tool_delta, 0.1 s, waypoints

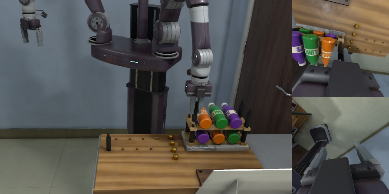R -585 435 1494, 0 100 0, -89 0 46, 94. L 221 553 1013, 0 100 0, -100 0 -7, 19. Base. Camera 752, 2 44 90, 100 -4 0

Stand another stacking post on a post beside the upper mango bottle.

R500500500 L501500510500500500481 B500500499
